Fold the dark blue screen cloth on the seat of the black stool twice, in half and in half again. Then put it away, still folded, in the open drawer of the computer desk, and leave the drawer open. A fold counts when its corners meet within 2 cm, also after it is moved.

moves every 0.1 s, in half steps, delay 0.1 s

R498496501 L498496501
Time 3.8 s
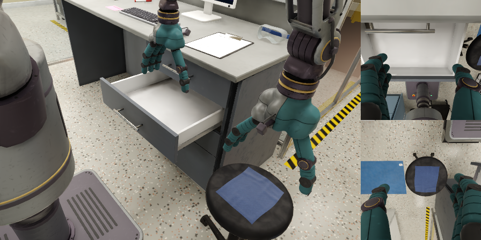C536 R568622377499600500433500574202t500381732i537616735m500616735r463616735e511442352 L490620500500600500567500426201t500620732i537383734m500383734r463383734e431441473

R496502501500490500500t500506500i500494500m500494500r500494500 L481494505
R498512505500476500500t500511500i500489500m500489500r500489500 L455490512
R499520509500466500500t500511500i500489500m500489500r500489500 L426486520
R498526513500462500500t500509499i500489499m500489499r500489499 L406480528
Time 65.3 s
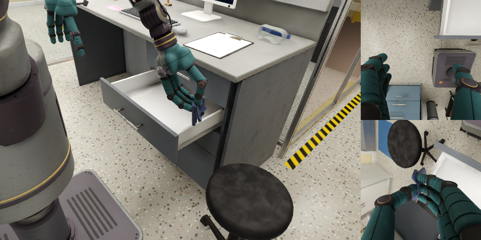C536 R517627464546587481419550532001t500475730i537500733m500504735r463500733e418459460 L371606543500600500567500426201t500620732i537383734m500383734r463383734e352418499

R462528588496512489500
R467552574496514489500
R474574556497514491500
R482588532498512490500
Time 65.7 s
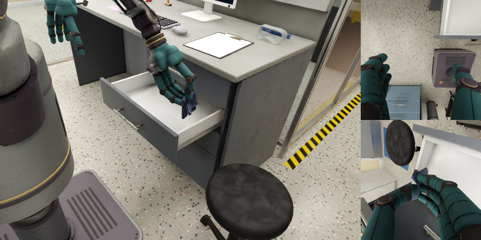C536 R509638483550581470429558539001t500475730i537500733m500504735r463500733e401485469 L371606544500600500567500426201t500620732i537383734m500383734r463383734e352418499

R488588513498510490500e479620518
R491578503499506492500e483602511
R491564503499500492500e482584504
R486550507e483560500
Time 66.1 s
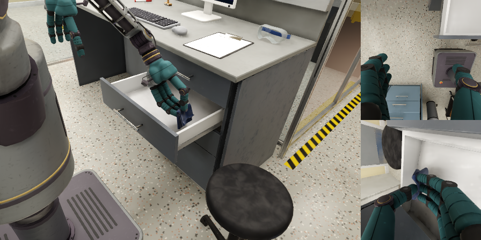C536 R506655485554576464436565541001t500475730i537500733m500504735r463500733e396507471 L371606543500600500567500426201t500620732i537383734m500383734r463383734e352418499

R474544511
R468536518
R463532522
R461532522
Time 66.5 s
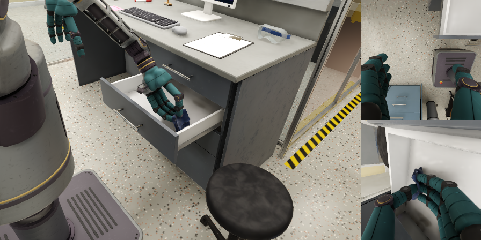C536 R500664489555576465436565541001t500475730i537500733m500504735r463500733e393516471 L371606543500600500567500426201t500620732i537383734m500383734r463383734e351418499

R461530522
R463522522
R467514520
R481506511
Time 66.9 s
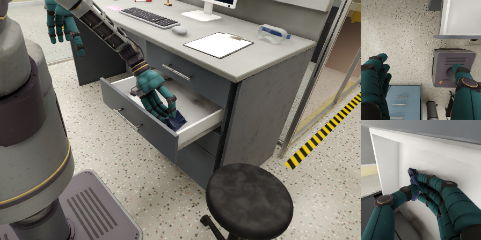C536 R492669494555576465436565541001t500475730i537500733m500504735r463500733e391522470 L371606544500600500567500426201t500620732i537383734m500383734r463383734e352418499

hold
hold
hold
R499496498
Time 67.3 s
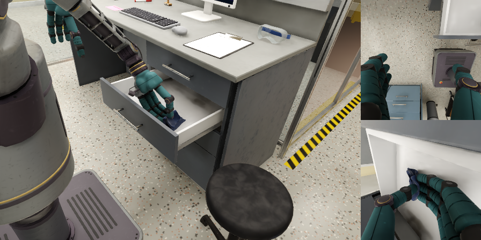C536 R491670495555576465436565541001t500475730i537500733m500504735r463500733e391522470 L371606543500600500567500426201t500620732i537383734m500383734r463383734e352418499

Rm500496498
R499494498t500500499i500508501m500504499r500509501
R497490499t500493501i500520502m500519501r500520502
R489486504t500487502i500529502m500527501r500529502e493502498
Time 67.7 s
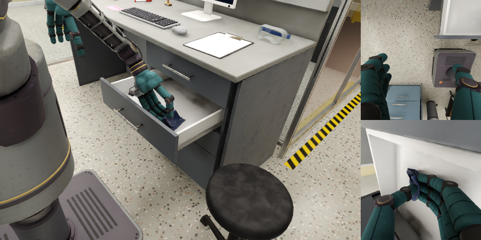C536 R491669495554577466435564541008t500474730i537508734m500510734r463509733e390521470 L371606543500600500567500426201t500620732i537383734m500383734r463383734e351418499

R479482512i500520500m500526501r500520501e486502497
R467478520i500516500m500522500r500521500e482500496
R461474522501500502500i500514500m500516500r500513500
R470468517506500511500i500508500m500512500r500506500
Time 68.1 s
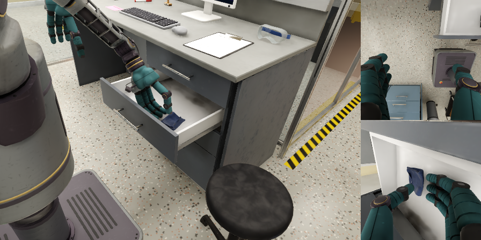C536 R485665499554577466435564541045t500463732i537532734m500537734r463535734e386518469 L371607544500600500567500426201t500620732i537383734m500383734r463383734e352418499

R483468512512500521500m500502500
R491466510517502528500i500499501m500496501
R491460512517502530500m500494501
R496456512517502528500
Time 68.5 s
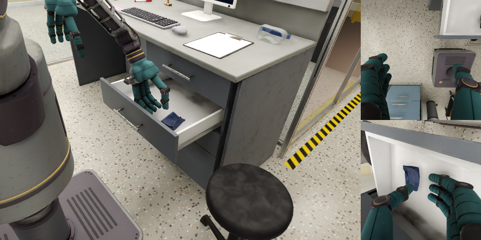C536 R481659502540588475425547547046t500462732i537536735m500537735r463536734e396497470 L371606543500600500567500426201t500620732i537383734m500383734r463383734e352418499

R500456513517502528500
R508460510517502530500
R513464508517502530500
R517472505517502530500e636434470
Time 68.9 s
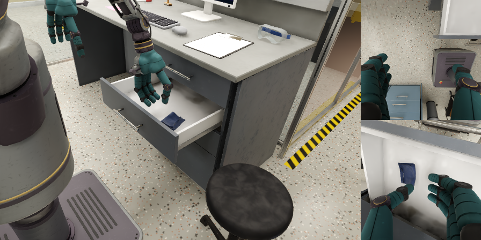C536 R482652505522597487418525552044t500462732i537535735m500535735r463536734e419477467 L371607543500600500567500426201t500620732i537383734m500383734r463383734e352418499

R516478503517500528500e631452468
R511486500511500519500e591474476
Re541494489
R497498499501502502500
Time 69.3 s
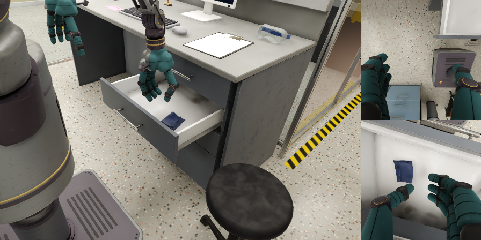C536 R483649506508600495416510553044t500462732i537535735m500535735r463536734e437469462 L371606543500600500567500426201t500620732i537383734m500383734r463383734e351418499

hold
R504496494
R525496480501500502500
R549494465504500505500
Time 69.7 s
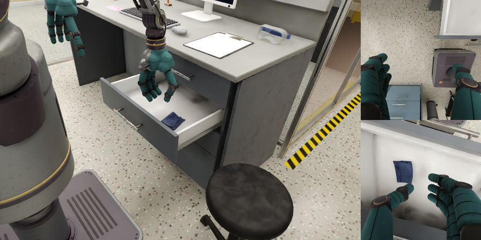C536 R485649505508600495416510553044t500462732i537535735m500535735r463536734e438469462 L371607544500600500567500426201t500620732i537383734m500383734r463383734e352418499

R575494449505500507500
R589494440505500507500 L501496497
R587494441505500507500
R578492446505502507500
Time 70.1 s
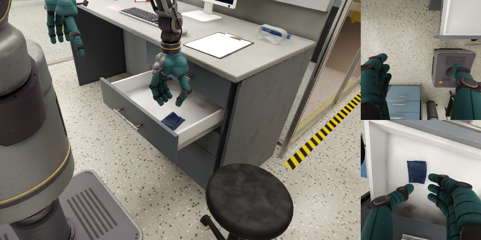C536 R501649494504600498415504553044t500462732i537535735m500535735r463536734e459466453 L371606544500600500567500426201t500620732i537383734m500383734r463383734e352418499

R567492455504502505500
R553494464504500505500e559506470 L499496496
R529496479e531506485
R510496492e510508498
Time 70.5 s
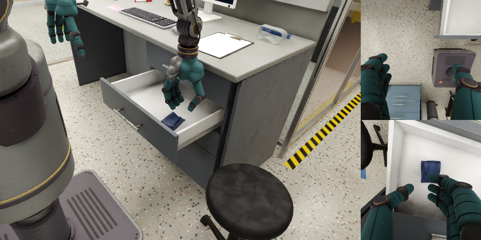C536 R513648487500600500415500553044t500462732i537535735m500535735r463536734e472465446 L371606543500600500567500426201t500620732i537383734m500383734r463383734e351418499

Re496506506
hold
R495500498t500503500i500496500m500496500r500498501 L499496498
R480508499495500491500t500505500i500494500m500494500r500496501
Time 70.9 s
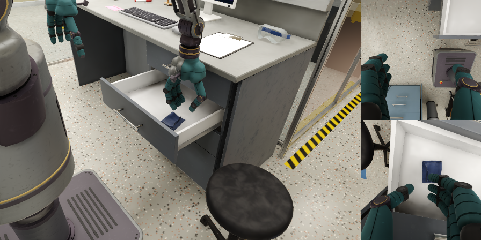C536 R513648487500600500416500554044t500462732i537535735m500535735r463536734e472465446 L371607543500600500567500426201t500620732i537383734m500383734r463383734e352418499

R462518501488500483500t500505500i500494500m500494500r500495500
R443530506486500478500t500505500m500496500r500494500
R442538504485500476500t500502499i500498499m500498499r500498499
R457544499485500476500t500505498i500497499m500497499r500497499
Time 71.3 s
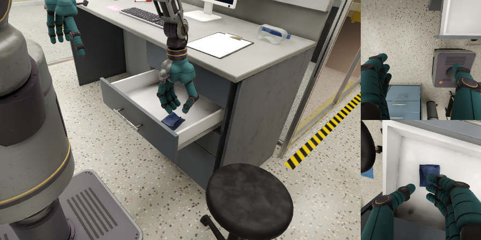C536 R503655488513599491417516553032t500468732i537528735m500528735r463530735e449471459 L371607544500600500567500426201t500620732i537383734m500383734r463383734e351418499

R480542497487500477500t500501500i500499500m500499500r500499500
R494536496492498484500t500503500i500498500m500498500r500498500
R504526492495498491500t500506498i500497499m500497499r500497499
R513520489t500499501i500501500m500501500r500499500
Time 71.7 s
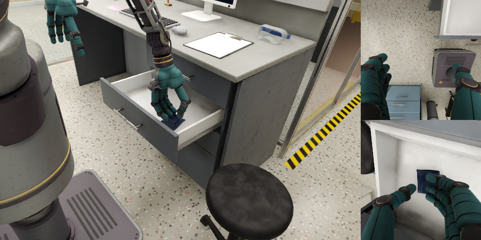C536 R501663487524596484419529551026t500472731i537526734m500526734r463528734e432484467 L371606544500600500567500426201t500620732i537383734m500383734r463383734e352418499

R522518486 L501496497
R527514480e518522502
R527508480502500499500e517516500
R524504483e521512499
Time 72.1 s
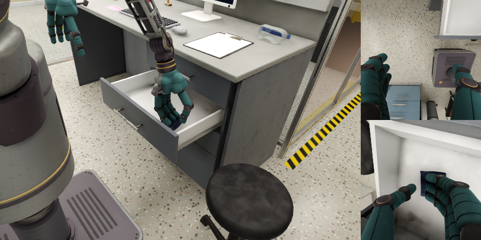C536 R507666484525596484419529551029t500470732i537528734m500527734r463528734e436487468 L371606544500600500567500426201t500620732i537383734m500383734r463383734e352418499

R522506484 L499496496
R515508488
R509508490
hold
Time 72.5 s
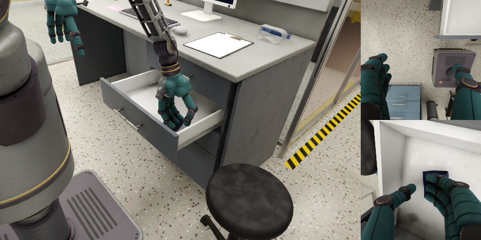C536 R510668482525596484419529551029t500470732i537527734m500527734r463527734e439488467 L371606543500600500567500426201t500620732i537383734m500383734r463383734e352418499

R502502495r500501501
Ri500501501
Rm500501501r500502501
hold
R501492496
R501484496i500502501
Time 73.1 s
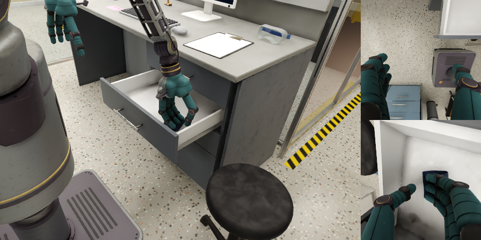C536 R510668481524596485419529552029t500470732i537527734m500527734r463527734e440487467 L371606543500600500567500426201t500620732i537383734m500383734r463383734e352418499

R508488493r500502501
R514496491r500501500
R512506491i500500499r500499500
R507510495
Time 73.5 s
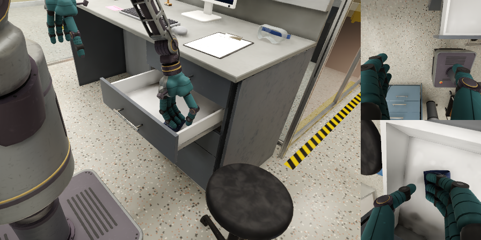C536 R512667480525596484419529551030t500470732i537528735m500528735r463529735e441487466 L371606543500600500567500426201t500620732i537383734m500383734r463383734e352418499

R501508497
R501500496
R501486496i500500501m500501500
R502470495i500501501m500502500r500502500
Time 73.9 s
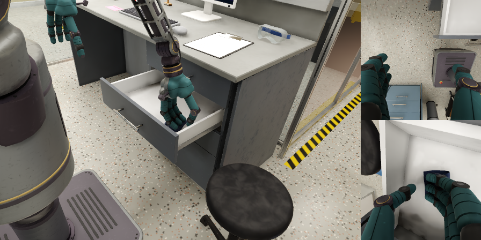C536 R512668480525596485419529551029t500470732i537527734m500527734r463527735e442487466 L371606543500600500567500426201t500620732i537383734m500383734r463383734e352418499

R501460496m500501500
R500456500
R500450506503500508500
R501442515510500516500
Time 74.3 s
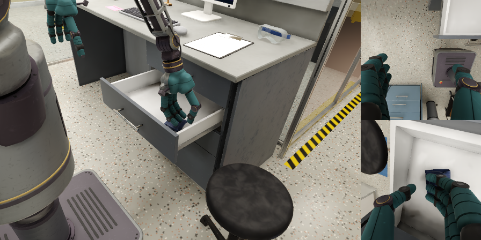C536 R513661480525596485419529551030t500470732i537528735m500528734r463528734e441481465 L371606543500600500567500426201t500620732i537383734m500383734r463383734e352418499

R501446521513500523500
R499458526514500527500e603456444
R499468526516502526500e608470440
R501474521515502524500e605480438
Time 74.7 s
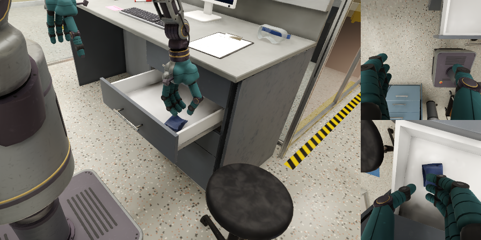C536 R511651485510599494416512553030t500470732i537528735m500528734r463528734e462467453 L371606543500600500567500426201t500620732i537383734m500383734r463383734e352418499

R502482512511500517500e574492456
R501492504
hold
hold
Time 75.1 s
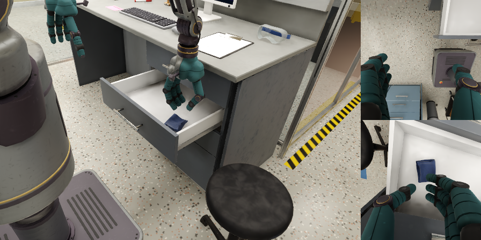C536 R511648488500600499415501553030t500470732i537528735m500528734r463528734e470465447 L371606543500600500567500426201t500620732i537383734m500383734r463383734e351418499

hold
hold
R496474499
R487448505
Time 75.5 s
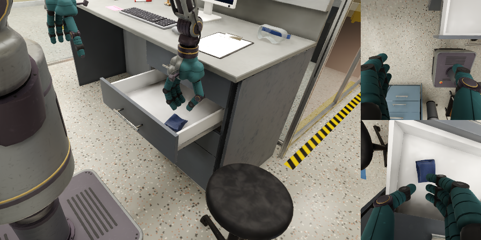C536 R511648488500600500416500554030t500470732i537528735m500528734r463528734e470464446 L371606543500600500567500426201t500620732i537383734m500383734r463383734e351418499

R477424513
R463418515500500500500
R449424518
R436436523e436460506
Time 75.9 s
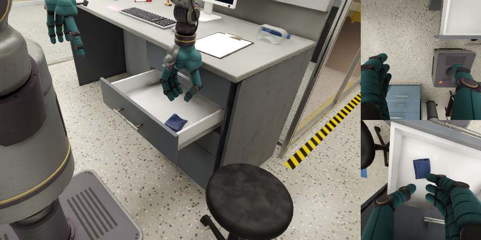C536 R505633491500600501416500554030t500470732i537528735m500528734r463528734e463451443 L371606543500600500567500426201t500620732i537383734m500383734r463383734e351418499

R424448525e430470513
R420454525e432474512
R423460523e438478510
R429464521e445482507
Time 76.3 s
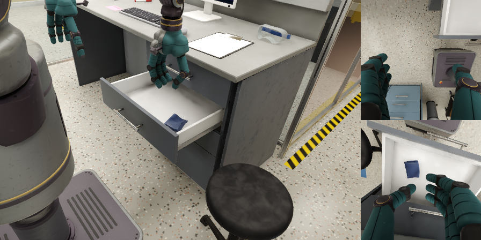C536 R490622496501600501416500554030t500470732i537528735m500528734r463528734e448443444 L371606543500600500567500426201t500620732i537383734m500383734r463383734e352418499

R440470517e455488506
R454476513
R474486505
L501496497
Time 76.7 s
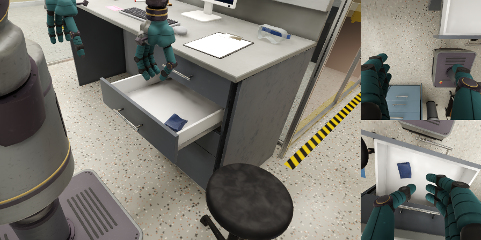C536 R478617500501600500416501554030t500470732i537528735m500528734r463528734e440440444 L371606543500600500567500426201t500620732i537383734m500383734r463383734e352418499

hold
hold
hold
hold
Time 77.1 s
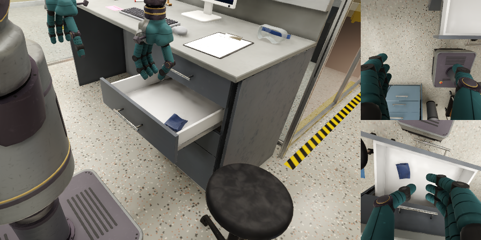C536 R478617500500600500416500554030t500470732i537528735m500528734r463528734e441440444 L371606543500600500567500426201t500620732i537383734m500383734r463383734e352418499

hold
hold
hold
hold
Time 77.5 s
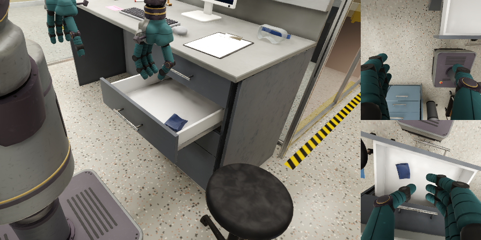C536 R478617500500600500416500554030t500470732i537528735m500528734r463528734e441440444 L371606543500600500567500426201t500620732i537383734m500383734r463383734e352418499

hold
hold
hold
hold
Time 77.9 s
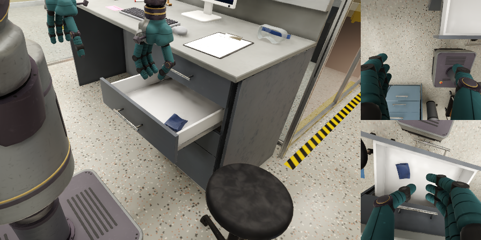C536 R478617500500600500416500554030t500470732i537528735m500528734r463528734e441440444 L371606543500600500567500426201t500620732i537383734m500383734r463383734e352418499

done
